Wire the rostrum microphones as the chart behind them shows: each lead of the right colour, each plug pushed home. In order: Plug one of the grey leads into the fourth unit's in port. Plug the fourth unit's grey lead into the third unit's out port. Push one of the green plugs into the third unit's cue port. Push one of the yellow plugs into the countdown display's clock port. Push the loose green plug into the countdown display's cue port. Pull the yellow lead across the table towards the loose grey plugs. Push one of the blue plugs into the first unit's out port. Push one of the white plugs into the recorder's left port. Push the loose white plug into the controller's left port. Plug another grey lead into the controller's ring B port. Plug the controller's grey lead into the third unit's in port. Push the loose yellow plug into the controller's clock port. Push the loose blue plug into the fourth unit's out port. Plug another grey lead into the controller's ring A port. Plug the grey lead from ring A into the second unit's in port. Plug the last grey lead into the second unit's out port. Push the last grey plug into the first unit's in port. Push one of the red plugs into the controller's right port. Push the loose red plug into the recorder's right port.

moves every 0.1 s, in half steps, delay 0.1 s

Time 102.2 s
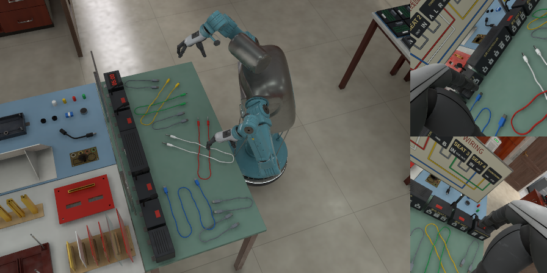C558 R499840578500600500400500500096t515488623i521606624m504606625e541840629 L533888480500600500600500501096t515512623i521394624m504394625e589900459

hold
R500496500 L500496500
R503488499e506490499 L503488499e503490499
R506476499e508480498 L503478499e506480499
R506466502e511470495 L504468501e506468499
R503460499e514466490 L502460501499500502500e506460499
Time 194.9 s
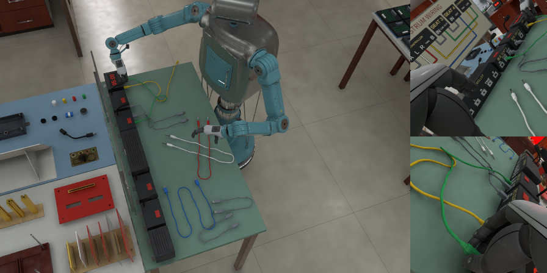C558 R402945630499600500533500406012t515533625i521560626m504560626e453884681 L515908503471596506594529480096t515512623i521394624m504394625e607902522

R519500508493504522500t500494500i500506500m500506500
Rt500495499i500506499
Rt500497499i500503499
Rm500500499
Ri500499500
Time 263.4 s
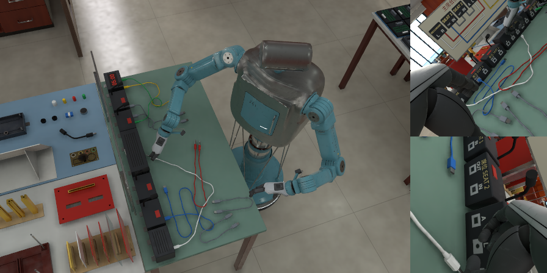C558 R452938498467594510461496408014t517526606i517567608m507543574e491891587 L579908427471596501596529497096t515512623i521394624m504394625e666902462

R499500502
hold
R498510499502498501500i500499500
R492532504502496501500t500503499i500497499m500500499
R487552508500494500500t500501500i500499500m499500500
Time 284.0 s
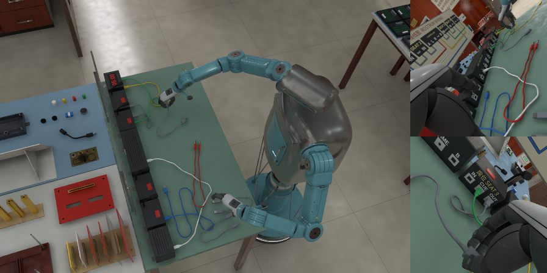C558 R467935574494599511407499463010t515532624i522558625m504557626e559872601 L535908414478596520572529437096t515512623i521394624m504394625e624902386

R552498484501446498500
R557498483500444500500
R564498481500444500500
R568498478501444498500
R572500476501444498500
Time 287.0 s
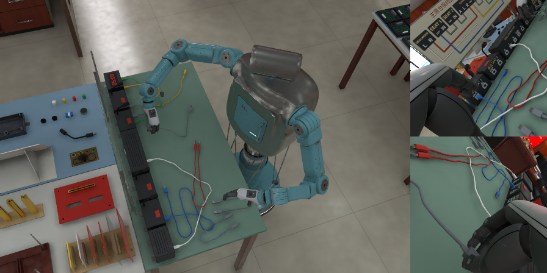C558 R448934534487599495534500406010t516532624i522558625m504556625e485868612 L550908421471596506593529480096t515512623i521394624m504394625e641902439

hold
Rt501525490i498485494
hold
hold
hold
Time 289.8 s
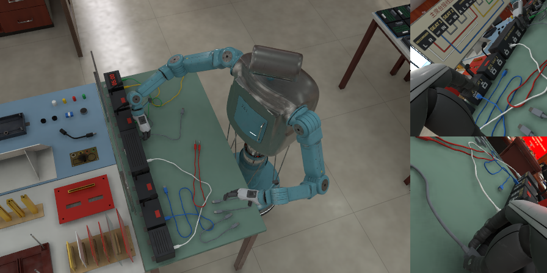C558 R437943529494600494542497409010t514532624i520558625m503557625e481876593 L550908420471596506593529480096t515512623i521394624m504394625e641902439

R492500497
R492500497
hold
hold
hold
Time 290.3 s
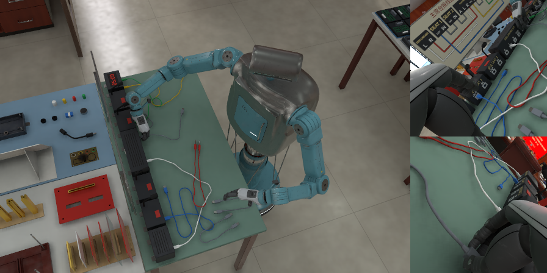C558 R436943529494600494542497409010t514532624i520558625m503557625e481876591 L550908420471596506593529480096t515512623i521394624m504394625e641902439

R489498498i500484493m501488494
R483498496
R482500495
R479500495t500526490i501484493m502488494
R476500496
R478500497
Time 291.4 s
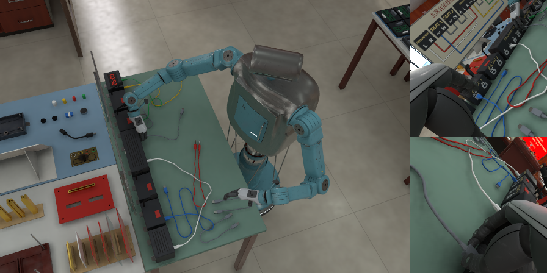C558 R433943528495600494542497409010t519533624i521559625m505557626e480876585 L551908420471596506593530480096t515512623i521394624m504394625e641902439

hold
R493500500t499520493i499487495m500492496
R499500502500500500500t499507498i500496499m500497499
R502500501t500499500i500501500m500501500
R501494503500502500500t500499500i500501500m500501500
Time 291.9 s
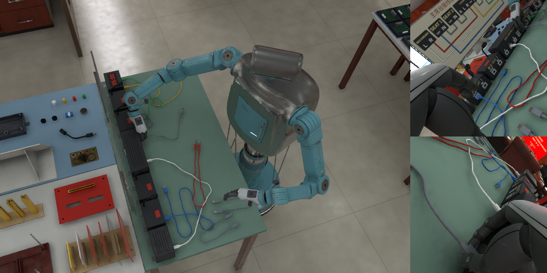C558 R433943528495600494543497410011t519533624i521559625m505558626e480876586 L550908420471596506593529480096t515512623i521394624m504394625e641902439

R505468506500514500500t500499500i500502500m500502500
R512440511500526500500t500498500i500502500m500502500
R513446513500540500500t500495500i500505500m500507500
R507466512500552500500t498498500i500502500m500504500e516468576
R499484512500558500500t497497500i500504500m500506499
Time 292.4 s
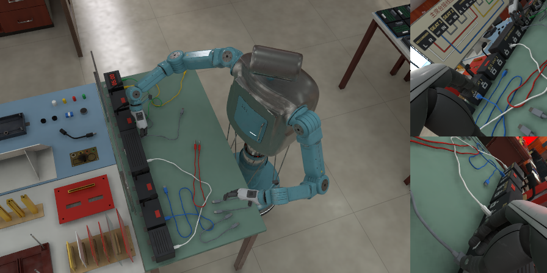C558 R435934531493600496521498402020t519529625i521564625m505563626e482871603 L550908420471596506593530480096t515512623i521394624m504394625e641902439

R498494511499558502500i500503500m499503499
R502500511500558500500t498498500
R500502514500560500500m499501500
R503504517500560500500
R509504516500560500500m498503501
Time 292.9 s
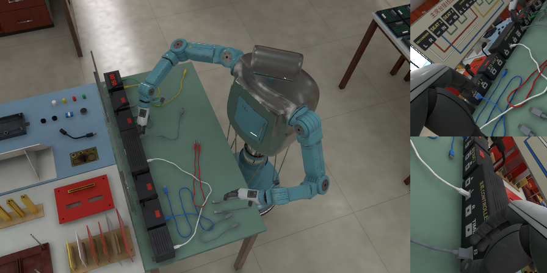C558 R437932534491600501468498405025t515527624i521567625m505565625e486865614 L551908420471596506593530480096t515512623i521394624m504394625e641902439

R518504517502560501500
R525504517502560501500
R529504517500560500500
R534502518500560500500m501499500
R535502519500560500500
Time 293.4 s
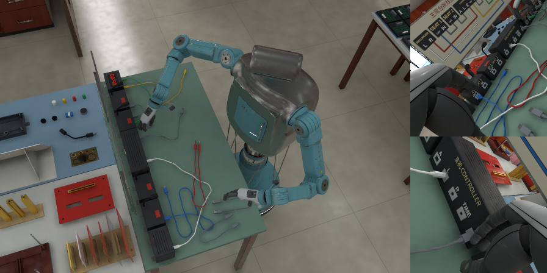C558 R443933538493600506424498435027t515526624i521567625m503568626e489866618 L550908420471596506593529480096t515512623i521394624m504394625e641902439

R538502519502560501500
R543504519502558501500
R544504520503558499500
R546504522501558498500
R545504519501554498500
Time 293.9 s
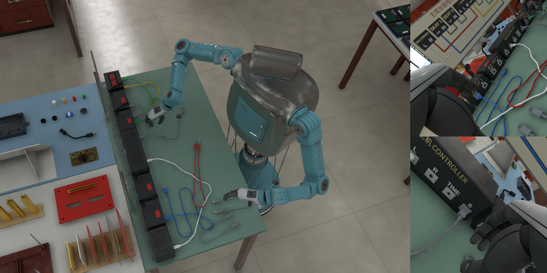C558 R454934544496599509401498484026t515526624i521567625m504567625e491874615 L550908420471596506593529480096t515512623i521394624m504394625e641902439

R530504513503536499500
hold
hold
hold
B499501498
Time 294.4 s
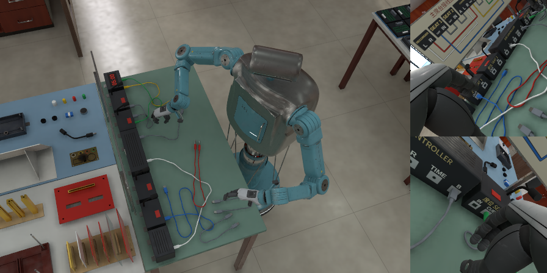C558 R459934546498599511400498505026t515526624i521567625m504567625e492877613 L550908420471596506593529480096t515512623i521394624m504394625e641902439

B490503488
B476508472
B464512457
B459514451
R503498499 B463513455
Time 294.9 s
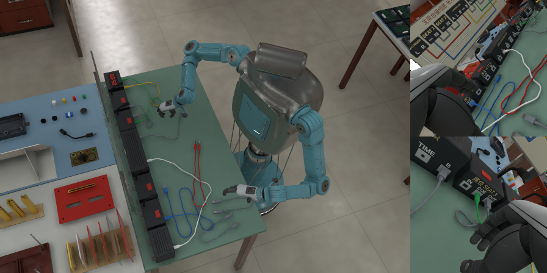C558 R472934564500599511401498514026t515526624i521567625m504567625e516877629 L551908429472596509591529471096t515512623i521394624m504394625e643902438

B475508470
hold
hold
hold
hold
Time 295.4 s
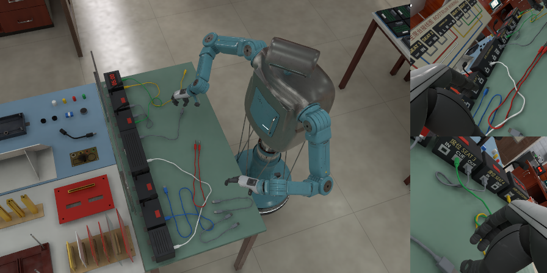C558 R483934575501599511402498521026t515526624i521567625m504567625e527877635 L551908435473596511589529464096t515512623i521394624m504394625e645902438

hold
hold
hold
R507526497500502500500
R512550496500504500500
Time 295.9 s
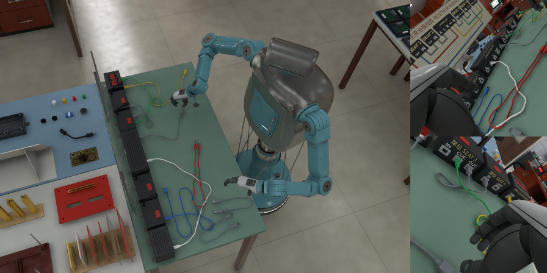C558 R483935575500599511402498522026t515526624i521567625m504567625e527878635 L552908435473596511589529464096t515512623i521394624m504394625e644902438

R512560496
R509556497500502500500
R505546496
R503532499
R500516500
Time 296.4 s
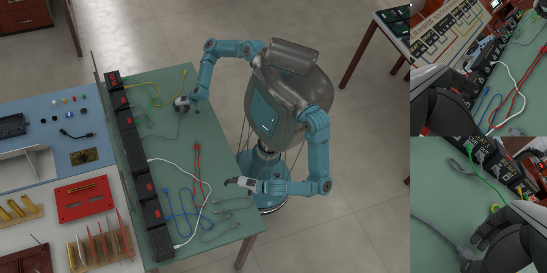C558 R486949574501599511403498524026t515526624i521567625m504567625e530885632 L552908436473596511589529464096t515512623i521394624m504394625e645902438

hold
hold
Rt500503500i500497500m500497500
Rt500505500i500495500m500495500
Ri500495500m500495500
Rt501506500i500494500m500495500
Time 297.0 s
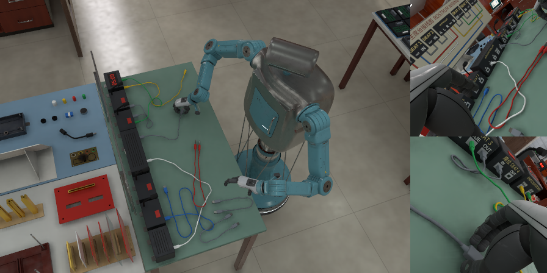C558 R486949574501599511403498524022t515527625i521564626m504564626e530885632 L552908435473596511589529464096t515512623i521394624m504394625e645902438

Rt501506500i500494500m500495500
Rt501506500i500494500m500494500
Rt501507500i500494500m500494500
Rt501506498i500497499m500499499
Rt501513496i499493497m500498498
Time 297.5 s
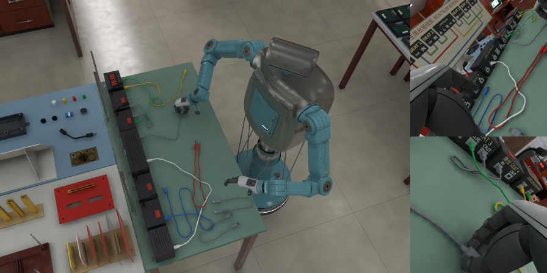C558 R486949574501599511403498524013t515530626i521558626m504558626e530885632 L552908435473596511589530464096t515512623i521394624m504394625e645902438

Rt502520493i499489495m500495497
Rt502521493i499488495m500494497
Ri499487495m500493497
R502504501
hold
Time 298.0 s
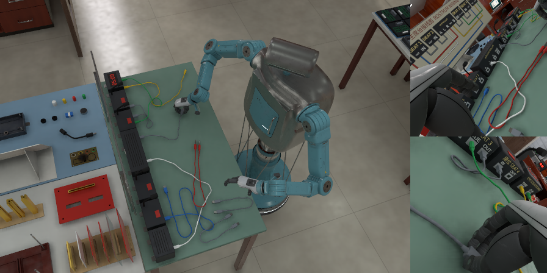C558 R486949574501599511403498524011t514532625i521558625m504558625e530885632 L552908435473596511589529464096t515512623i521394624m504394625e645902438

R500500500500498500500t503523491i499485494m500492496
R494476498500488500500t504526490i499483493m501491496
R486450493500476500500t504527490
R467438485500462500500i500482493m501491496
R450444478499450497500t503527489
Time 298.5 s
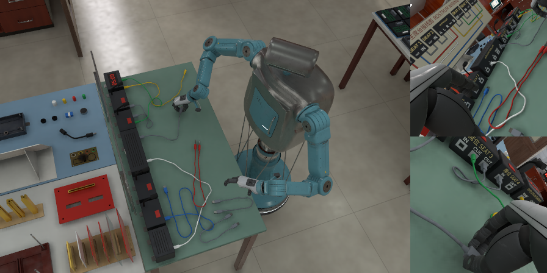C558 R482941572499599511400498507010t515533625i520558625m505558625e528879635 L552908436473596511589530464096t515512623i521394624m504394625e645902438

R436462473499446497500
R430482472498444499500
R430492472498444499500
R433494474499444502500e478480490
R446496476499444502500
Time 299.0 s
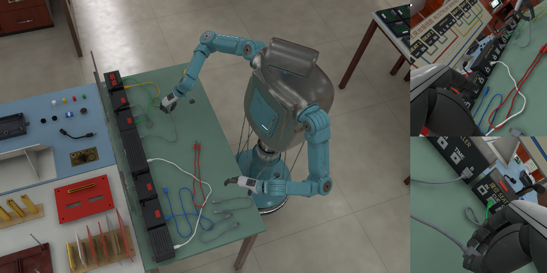C558 R465936565495599509410500457010t514533625i522558626m505558625e522872634 L552908436473596511589529464096t515512623i521394624m504394625e645902438

R463498477498444499500
R479498478498444499500
R490498479500444500500
R502498479500444500500
R511498481500444500500
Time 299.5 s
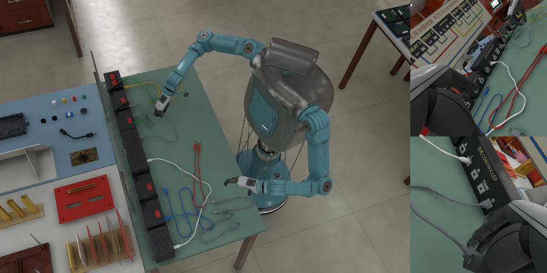C558 R459935559492600506443500418010t514533625i522558626m505558625e518869632 L552908436473596511589529464096t515512623i521394624m504394625e645902438

R520496482500444500500
R527496482498444499500
R531498483498444499500
R536498483500442500500
R543498483500442500500
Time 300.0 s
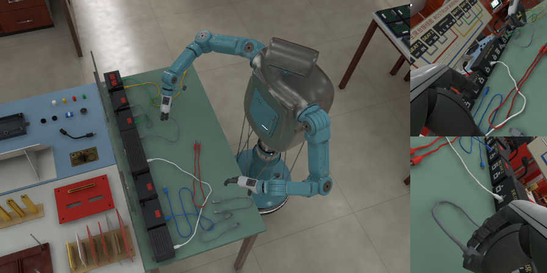C558 R466934554490600501491500400010t514533625i522558626m505558625e517869629 L552908436473596511589529464096t515512623i521394624m504394625e645902438

R542498485500448500500
R528500490501466498500t504527489i498482492
hold
hold
hold
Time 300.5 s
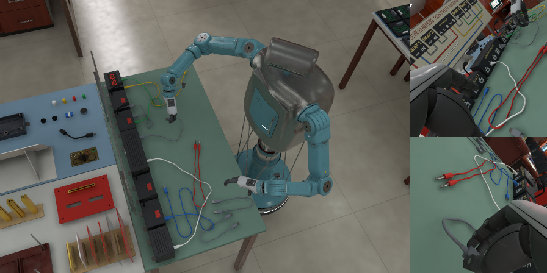C558 R472934552491600499516500401010t515533625i522558626m505558625e516870627 L552908436473596511589529464096t515512623i521394624m504394625e645902438

hold
hold
R499500502
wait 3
B502496503
B506486511
R497502501 B511472521
R496504502500500500500 B516459530
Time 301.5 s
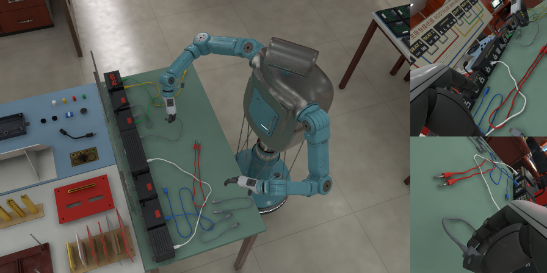C558 R469934551491600499518500402010t515533625i522558626m505558625e508870628 L551908436472595511589530466096t515512623i521394624m504394625e643902444

R496502502 B520452536
B521451537
B518455534
B514464527
B509478518
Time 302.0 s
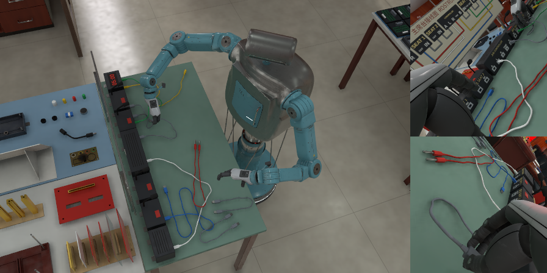C558 R446934549491600497531500405010t515533625i522558626m505558625e476870630 L543908446471596507593529478096t515512623i521394624m504394625e634902465

B503492507
hold
hold
hold
Rt505527489
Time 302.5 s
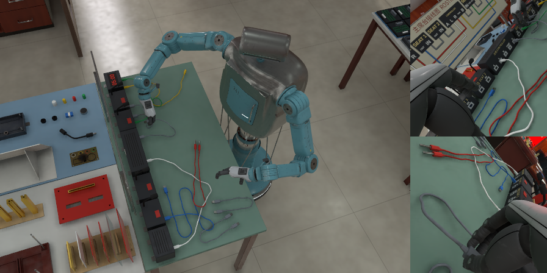C558 R444934548491600497533500406010t515533625i522558626m505558625e474870630 L543908447471596506593530480096t515512623i521394624m504394625e633902466

hold
hold
R476522493499500497500
R453544487500500493500
R452546485500500493500
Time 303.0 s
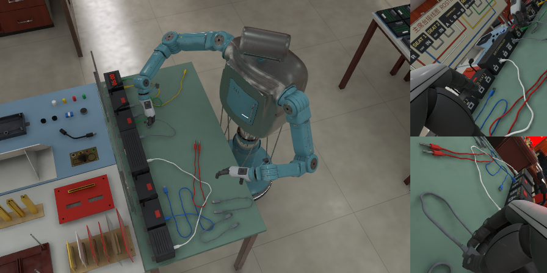C558 R440937547492600497533500406010t515533625i522558626m505558625e473874624 L543908447471596506593529480096t515512623i521394624m504394625e633902466

R465532488
R480516494
hold
hold
hold
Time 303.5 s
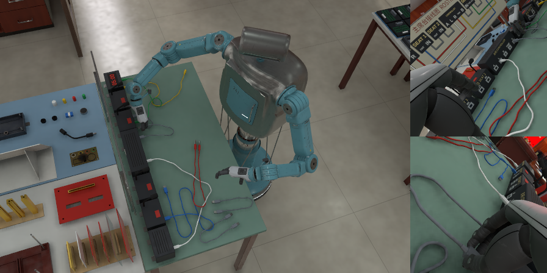C558 R434943545495600497533499406010t515533625i522558626m505558625e472876617 L542908447471596506593529480096t515512623i521394624m504394625e633902466

hold
hold
R502500501
hold
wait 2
R500502500495504507500
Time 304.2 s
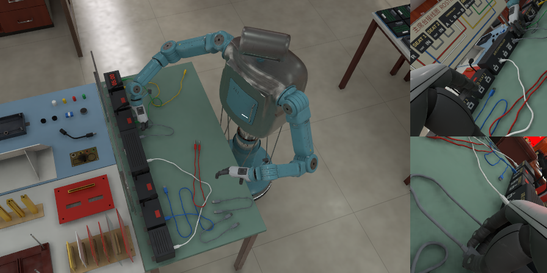C558 R434943545495600497533499406010t515533625i522558626m505558625e472876618 L542908447471596506593529480096t515512623i521394624m504394625e633902466

R498502499492508512500
R497502501493508510500
R494500498
R494502498
R495500497
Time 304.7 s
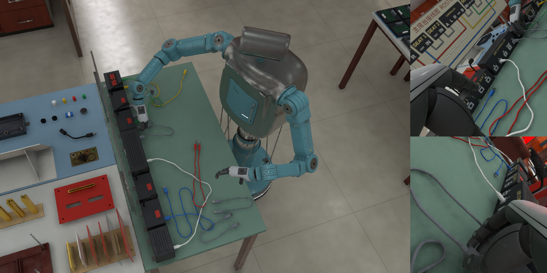C558 R433943545488599493529497404010t515533625i522558626m505558625e473877621 L542908447471596506593529480096t515512623i521394624m504394625e633902466

R494500498
R492500497
R492500497
R492500497
hold
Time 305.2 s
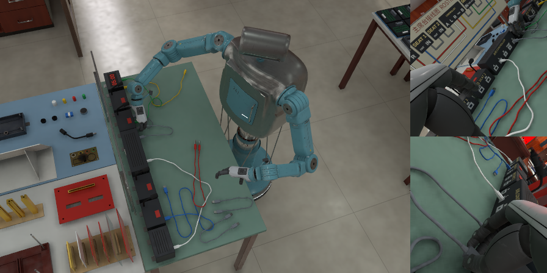C558 R431943544489599494529497404010t515533625i522558626m505558625e473877619 L542908447471596506593529480096t515512623i521394624m504394625e633902466

R496498499
hold
hold
R490498500i498481491m500490495
R486498500
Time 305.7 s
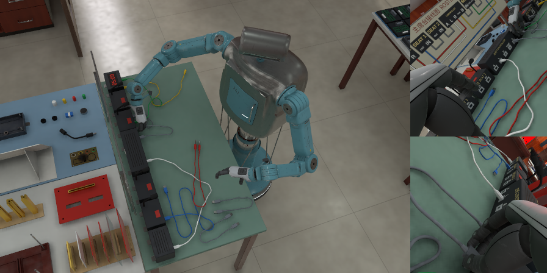C558 R431943544489599494529497404010t515533625i522558626m505558625e473877619 L542908447471596506593529480096t515512623i521394624m504394625e633902466

R481498499
R478498500t503527489
R476498500
R474500499
hold
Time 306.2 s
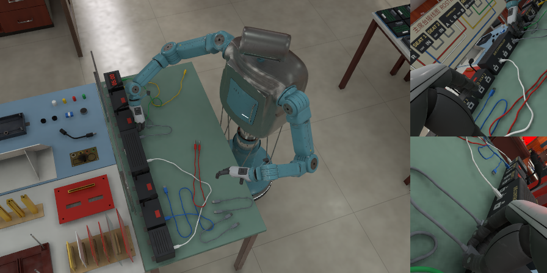C558 R429943543490599494530497405010t516533624i522558625m505559625e472877615 L543908447471596506593530480096t515512623i521394624m504394625e633902466

Rt502528488i498482492
hold
hold
R493498500499500502500t501514496i499490497m500495498
R502498501500500500500t500499500i500499500m500499500
R502500501t500499500i500501500m500501500
